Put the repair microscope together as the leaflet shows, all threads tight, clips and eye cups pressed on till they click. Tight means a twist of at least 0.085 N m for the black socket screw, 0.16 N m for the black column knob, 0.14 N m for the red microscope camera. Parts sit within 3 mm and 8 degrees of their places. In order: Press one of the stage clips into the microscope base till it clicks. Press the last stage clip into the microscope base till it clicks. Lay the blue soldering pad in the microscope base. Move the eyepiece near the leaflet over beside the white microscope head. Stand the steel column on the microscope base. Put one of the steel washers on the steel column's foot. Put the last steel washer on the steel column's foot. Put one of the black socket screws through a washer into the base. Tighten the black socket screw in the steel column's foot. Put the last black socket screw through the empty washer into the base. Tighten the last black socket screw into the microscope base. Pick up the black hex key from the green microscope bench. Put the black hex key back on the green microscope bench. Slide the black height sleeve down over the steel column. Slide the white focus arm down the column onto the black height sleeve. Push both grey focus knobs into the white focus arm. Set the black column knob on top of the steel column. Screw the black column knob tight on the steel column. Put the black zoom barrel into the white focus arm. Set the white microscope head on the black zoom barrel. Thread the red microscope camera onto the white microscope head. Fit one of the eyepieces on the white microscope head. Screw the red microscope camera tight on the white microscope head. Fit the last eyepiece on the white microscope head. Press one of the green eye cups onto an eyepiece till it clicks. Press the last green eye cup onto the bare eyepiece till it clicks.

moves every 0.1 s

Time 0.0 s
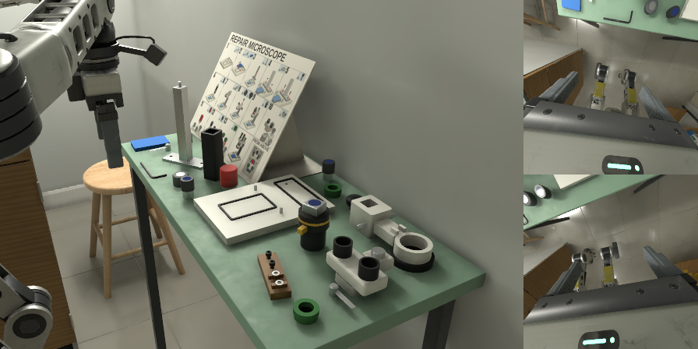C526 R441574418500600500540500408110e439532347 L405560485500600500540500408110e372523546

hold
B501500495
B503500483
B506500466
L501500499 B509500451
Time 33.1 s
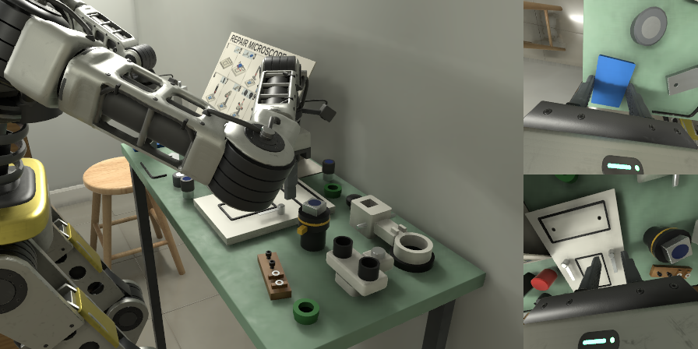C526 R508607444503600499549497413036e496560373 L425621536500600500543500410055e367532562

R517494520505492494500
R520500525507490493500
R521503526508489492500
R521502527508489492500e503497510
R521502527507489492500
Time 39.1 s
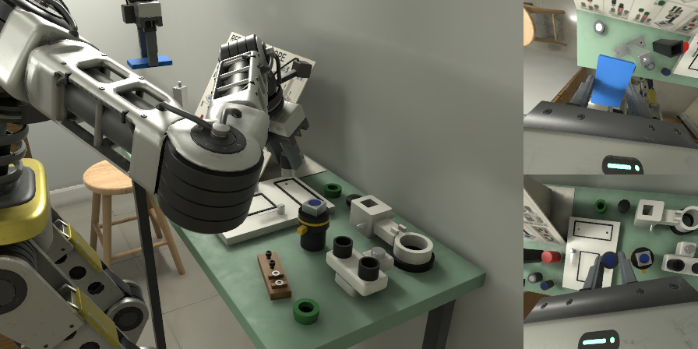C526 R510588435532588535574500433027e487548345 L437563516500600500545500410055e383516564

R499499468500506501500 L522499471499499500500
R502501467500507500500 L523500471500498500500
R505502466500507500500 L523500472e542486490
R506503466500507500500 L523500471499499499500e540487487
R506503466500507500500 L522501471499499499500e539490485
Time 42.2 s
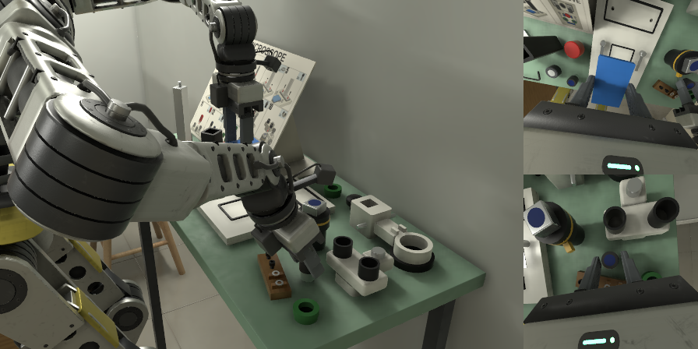C526 R517615400539588527556500417037e469537325 L488590452500600500548500412055e455521515

R494493496500501500500 L508528492
R492491494 L507529493
R490491493501503498500 L506530495
R489493491502505496500 L503530497
R488497490502508494500 L501528499
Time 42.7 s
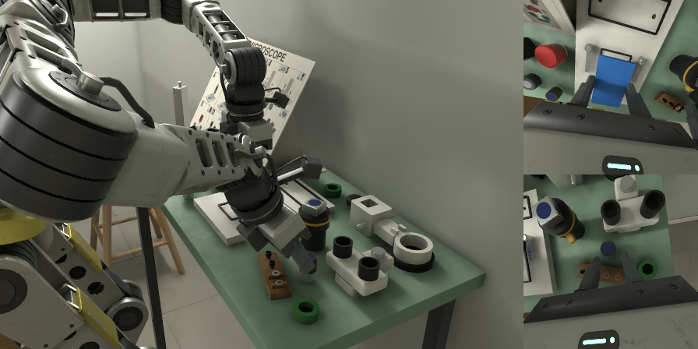C526 R512611397543587526552500415037e465531323 L491606449500600500548500412055e457530509

R489500490503510493500 L500524500
R490501491504509493500 L500516500
R492500492504508494500 L500509500
R494500495503506495500 L500504500
R496500497501504497500
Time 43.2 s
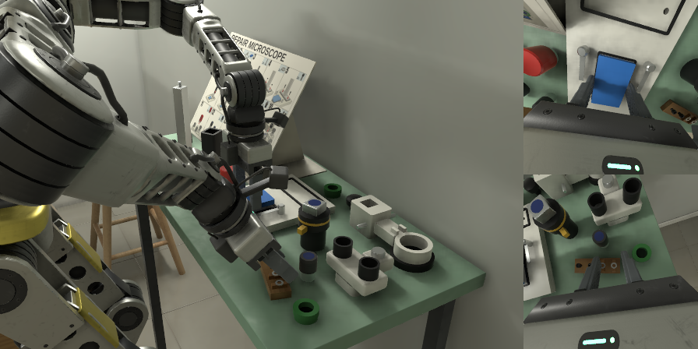C526 R507611393555580523539500408037e462527321 L491614449500600500548500412055e457535508

hold
hold
hold
L500501499500499500500
hold
L501502499
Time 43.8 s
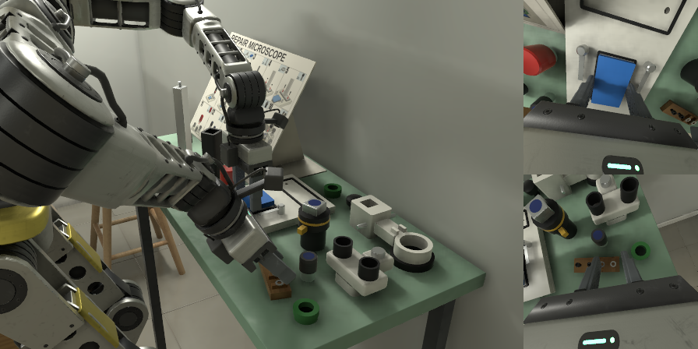C526 R507611392557579522537500407037e462527321 L491615449500600500549500413055e457535508

L501502500
L500503500
L500503500
L500503500
L500504500
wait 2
L500502500
L500501500
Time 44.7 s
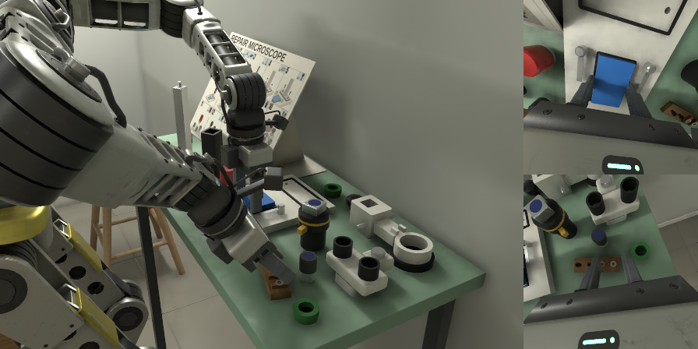C526 R507611392557579522537500407037e462527321 L492615449500600500549500413055e457536507

hold
hold
L500501501
hold
hold
L500502500
L500503500
hold
hold
L500501500
L500499501
hold
L500499500
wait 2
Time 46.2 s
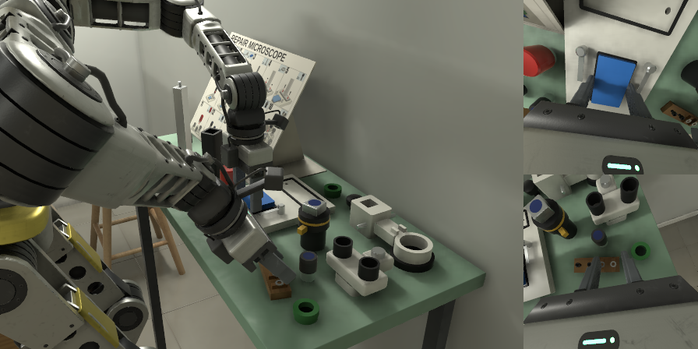C526 R507611392557579522537500407037e462527321 L492615449500600500549500413055e457536508

hold
L500501500500501500500
hold
L499502500
hold
L500503500
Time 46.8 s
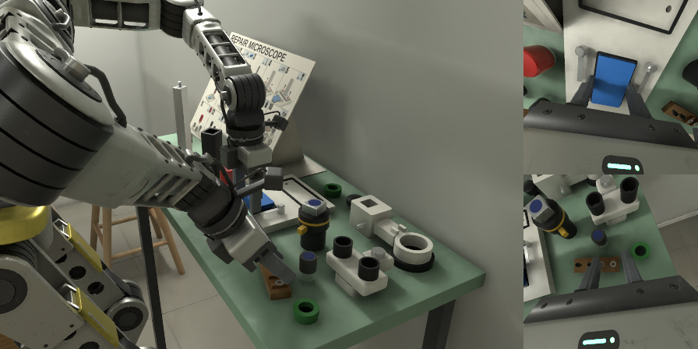C526 R507611392557579522537500407037e462527321 L491616449500600500548500412055e457536507

hold
hold
L500501500500500500514
L500501500500500500507
L500500500
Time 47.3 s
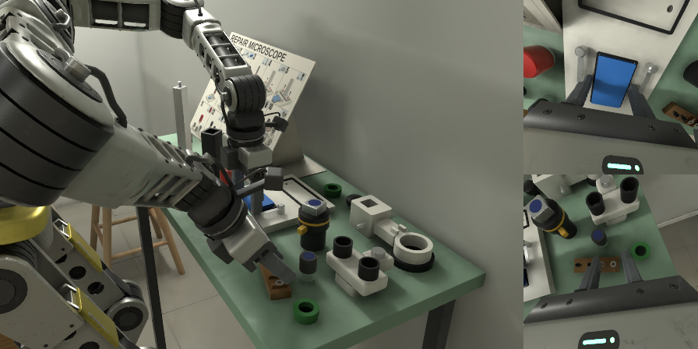C526 R507611392557579522537500407037e462527321 L491616449500600500548500412062e457536507

hold
L500496500
L500492500
L500483500
L500475500
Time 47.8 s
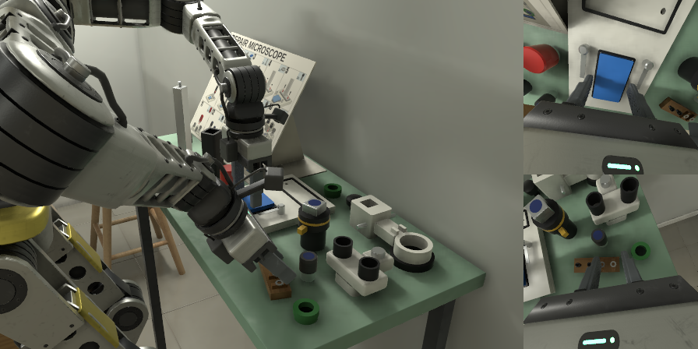C526 R507611392557579522537500407037e462527321 L491611449500600500548500412062e457534508

L500469502
L498468504500499500500
L494468509500497500500
L491471514500496500500
L488473519500495500500e491479522
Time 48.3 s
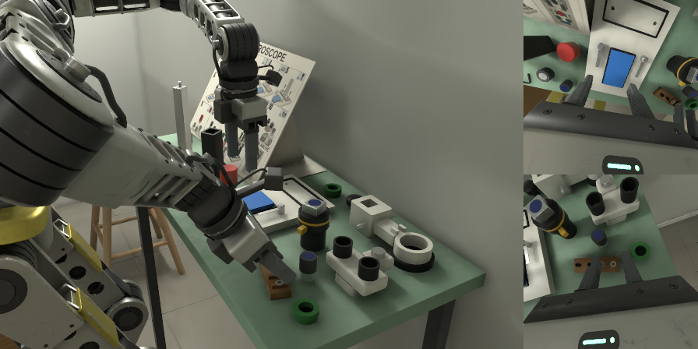C526 R507611392557579522537500407037e462527321 L488594454501600500552500415062e456524515

L486475521500494500500e489479523
L484476522500494501500
L484476523500494501500
L485475523500494500500
L484476522500494500500
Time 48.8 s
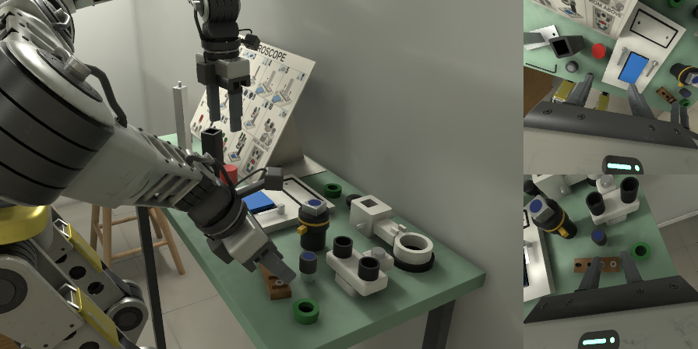C526 R507611392557579522537500407037e462527321 L481582465501600500561499420062e448514528

L484477523500494501500
L485476523500494501500
L485477523500494501500
L485478524500494500500
L484482525501493500500
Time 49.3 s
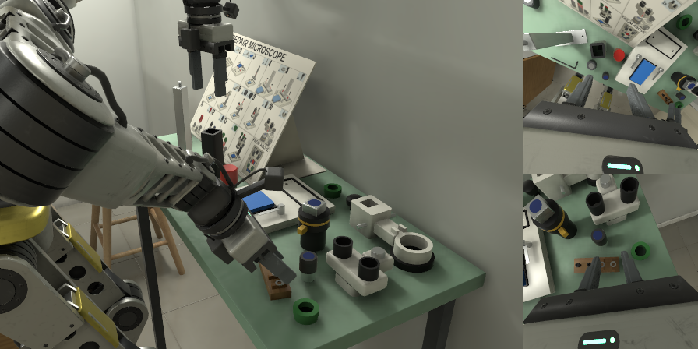C526 R507611392557579522537500407037e462527321 L472568479501600499570499429062e437508541

L483486526501493501500
L482490527500492501500
L482494529500491500500e469497521
L481498531500491500500e467499521
L481499531500491501500
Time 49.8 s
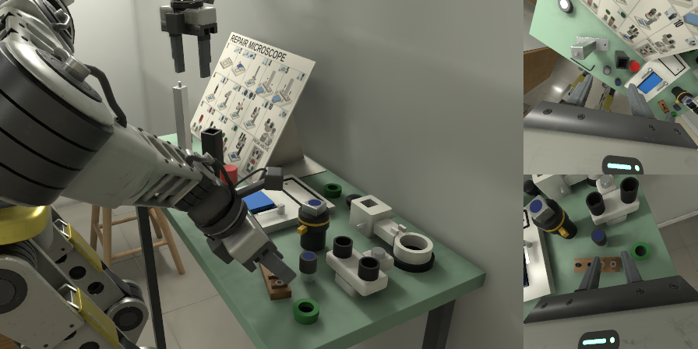C526 R507611392557579522537500407037e462527321 L462564495501600499581499441062e421506552

L482502531500492501500
L483506529500492500500
L486514523500493500500
L489522517501495500500
L492526511501496501500
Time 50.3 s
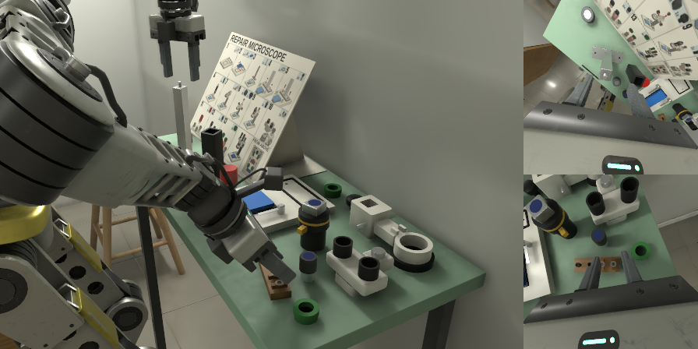C526 R507611392557579522537500407037e462527321 L454571507500600500587500452062e406512560

L494525508
L497519505500498500500
L498511503
L499505501
hold
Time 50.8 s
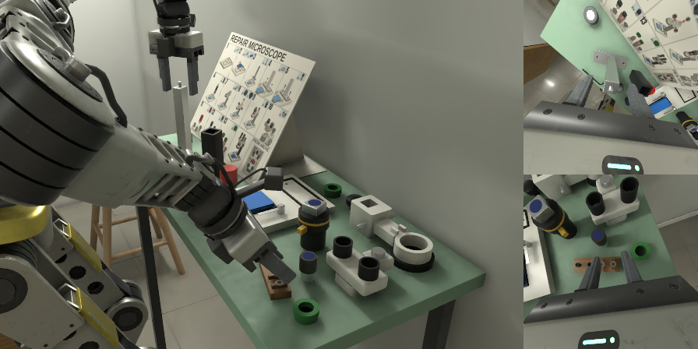C526 R507611392557579522537500407037e462527321 L453579509500600500589500454062e403516562

hold
hold
L500501500500500500474
L500502500
L500505500
L500508500e501500500
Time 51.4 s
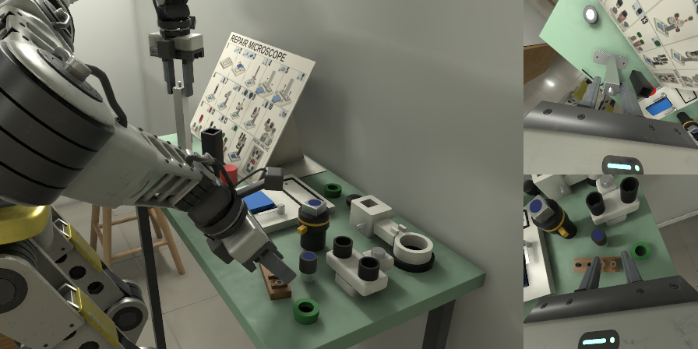C526 R507611392557579522537500407037e462527321 L452580509500600500589500454036e403517562

L500510500e501500500
L500510501
L500510500
L500509500
L500507500
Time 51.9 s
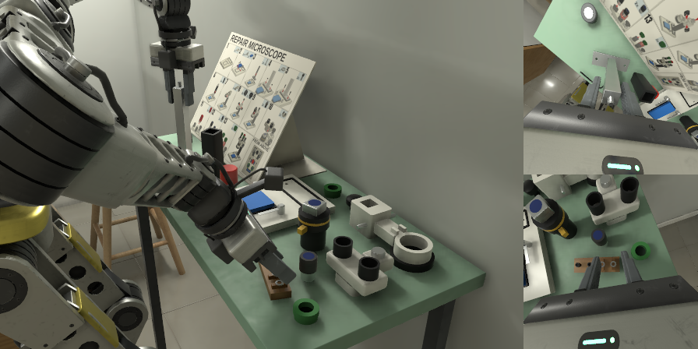C526 R507611392557579522537500407037e462527321 L452585509500600500589500454036e404518562

L501504500
hold
L500500500
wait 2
L500500500500500500464
hold
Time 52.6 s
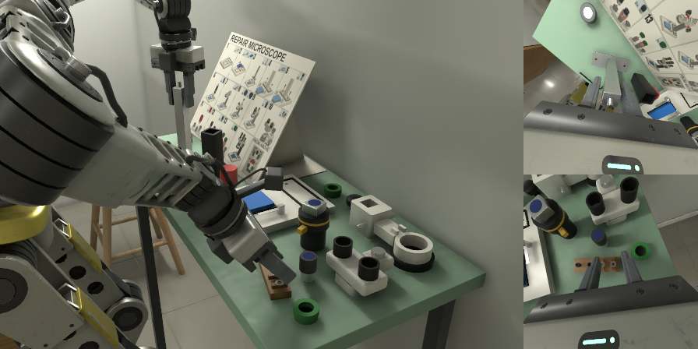C526 R507611392557579522537500407037e462527321 L453586510500600500589500454023e404519562

hold
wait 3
L500497500
L500492500
L500483500
L500476500
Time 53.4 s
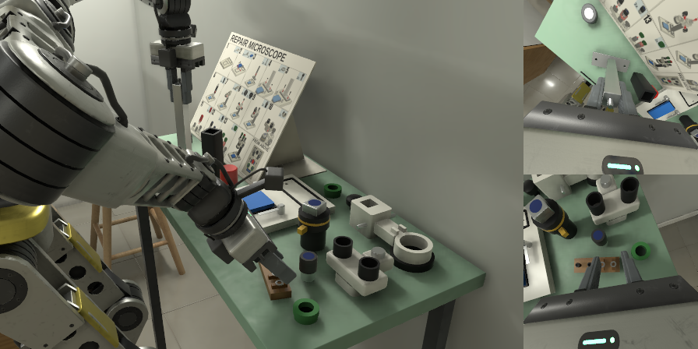C526 R507611392557579522537500407037e462527321 L453583510500600500589500454024e404517562

L499470499
L500467499
L500466500
L499467500
L500468499e498485497
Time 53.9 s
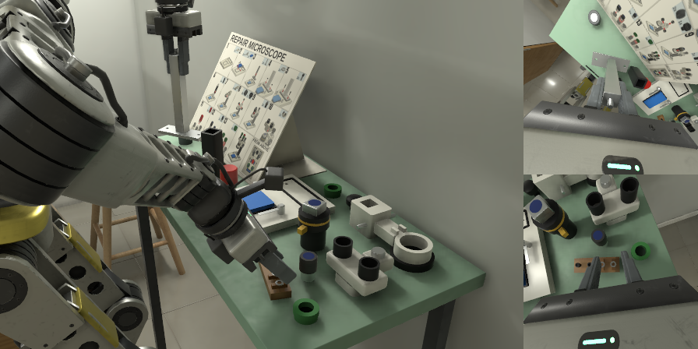C526 R507611392557579522537500407037e462527321 L452566509500600500589500454024e402511561

L502470497500501499500e501484495
L505474494501502499500e506486494
L507478491500503500500e511488493
L511483488500504500500
L515488485500505500500
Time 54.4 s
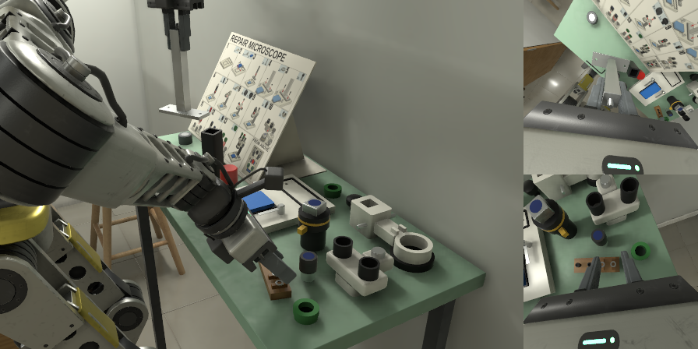C526 R507611392557579522537500407037e462527321 L455554506500600500587500450024e406504558

R500500499501500500500 L518492482500507500500
L521495479500508500500
L522497477500508499500
L523498477500508499500
L523498477500508500500e526494481
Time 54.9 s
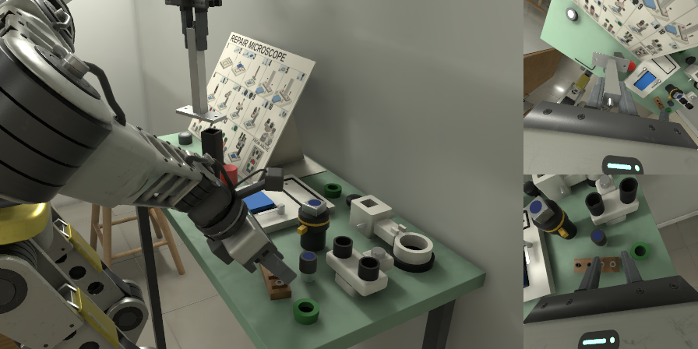C526 R507611392557579523537500407037e462527321 L466552494500600500579500438024e421501550

L522498477500508500500e525494480
L522498478500508500500e524497481
L523499479500507499500e523499481
L523502480500507499500e522501480
L523503480500507500500e522502479
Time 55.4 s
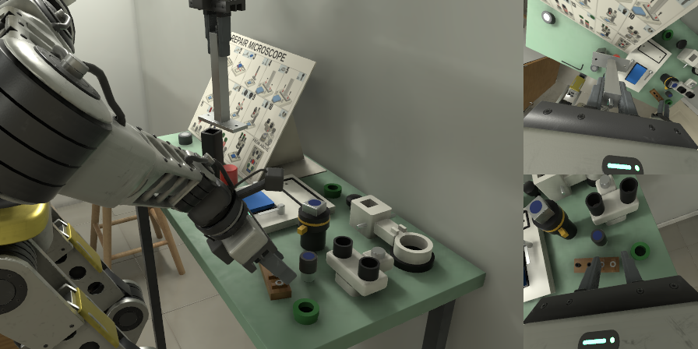C526 R507611392557579523537500407037e462527321 L479552482500600500569500427024e434500539

L524504481500506500500e521503479
L525505483500506500500e519504479
L525506484500506500500e518505479
L525507485500505500500e517506479
L525508485500505499500e516507478
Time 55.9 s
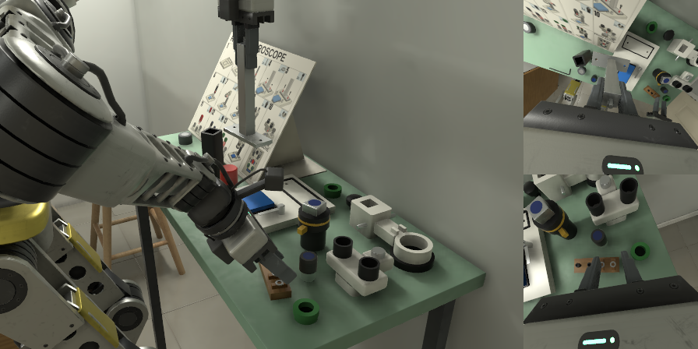C526 R507611392557579523537500407037e462527321 L493556473499600500560501420024e445503527

L526508485500505499500e515508477
L526507485500505500500e515508475
L526507485500505500500e514508474
L526507485500505499500e513508473
L525508486500505499500e512509473
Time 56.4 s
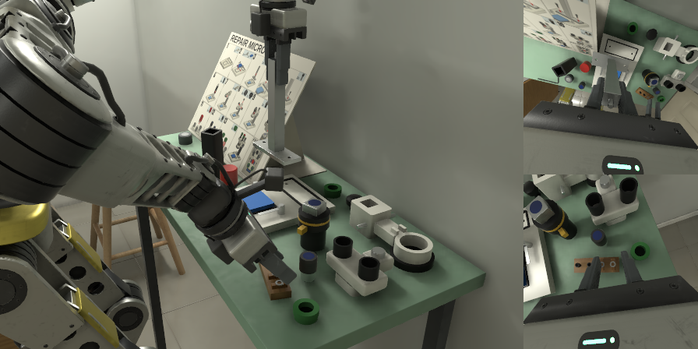C526 R507611392557579523537500407037e462527321 L507561465500600500552500415024e453508513

L522511489500504500500e510510475
L518516494500503500500e508512480
L513521500e505514489
L509525504e503515497
L505525504e503513500
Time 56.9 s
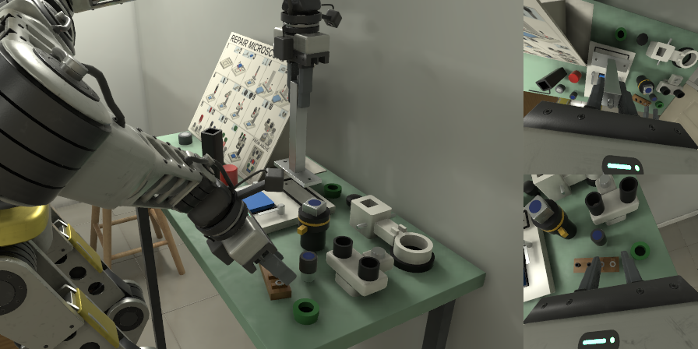C526 R507611392557579523537500407037e462527321 L516572462500600500548500412024e457515504

L502522502e502511500
L500515500e501508500
L500508499e501505499
L500502499e500501499
hold
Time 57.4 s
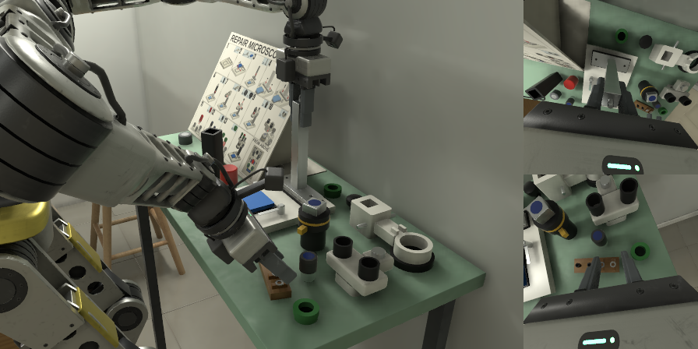C526 R507611392557579523537500407037e462527321 L517580463500600500548500412024e458519504

hold
hold
hold
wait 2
L499499500
L499500499
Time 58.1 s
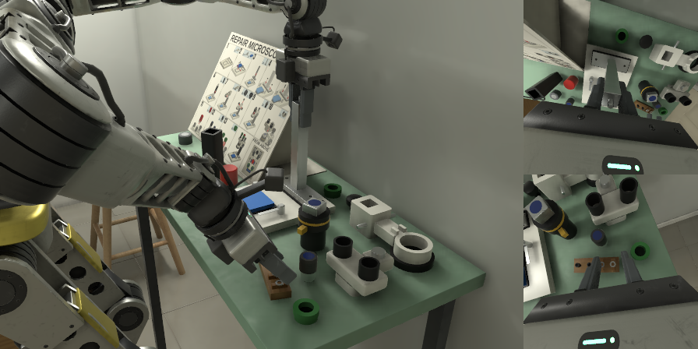C526 R507611392557579523537500407037e462527321 L516580463500600500548500412024e458519504

hold
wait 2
L500499500
hold
L500500501
hold
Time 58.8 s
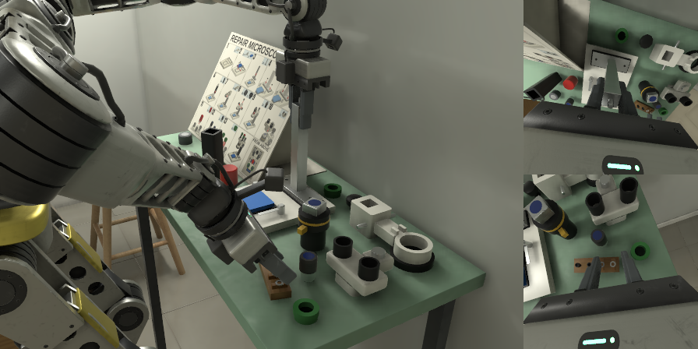C526 R507611392557579523537500407037e462527321 L517581462500600500548500412024e458520504

L500500500
L500501500
hold
hold
L500500500
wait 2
R500501500500500500482 L500501500500500500516
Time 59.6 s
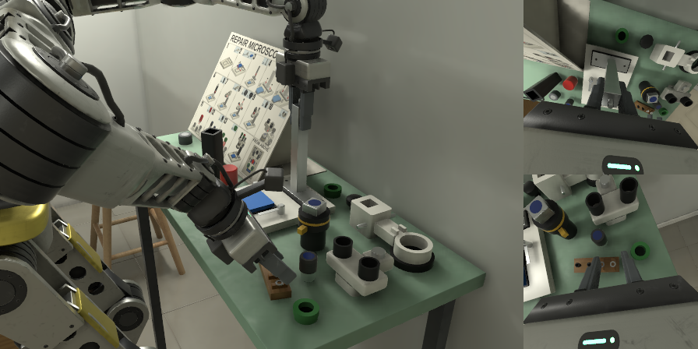C526 R507611392557579523537500407037e462527321 L517582463500600500548500412024e458520504

R500502500
R500504500
R500505500 L500500500
R500506500499500500500 L500497500
R499506500 L500494500
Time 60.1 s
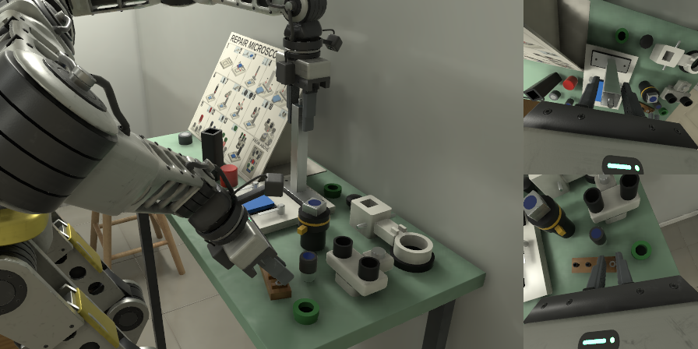C526 R507613392557579522537500407019e462529321 L517581463500600500548500412040e458520504

R499505500 L500488500
R500503500 L500483500
L501478499
L501476500
L502476501
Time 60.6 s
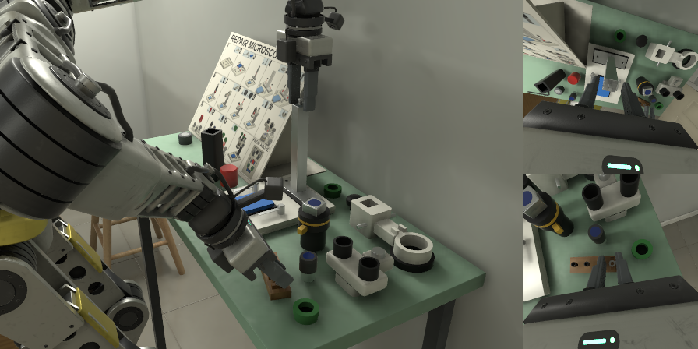C526 R507614392557579522537500407019e463530322 L517570463500600500548500412040e457515504

L503478502
L507481504
L509486506
L508491505
L505495503
